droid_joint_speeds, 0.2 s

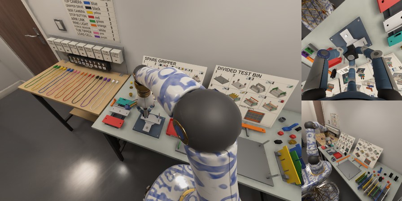R joints -63 22 -20 98 7 62 14, 371 335 946, 2 0 -100, 89 45 1, 26, tips 0 -22 146, 15 10 146, -20 12 148. Torso joints 456. Base. Camera 14 177 1478, 63 22 -75, 33 -94 0

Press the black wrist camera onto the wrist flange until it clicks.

[-0.22, 0.06, -0.15, 0.51, 0.13, -0.54, -0.08, 0.92, 0.000, 0.000, 0.000, 0.000, 0.000, 0.000, 0.000, 0.000, 0.000, -0.007, 0.000, 0.000, 0.00]
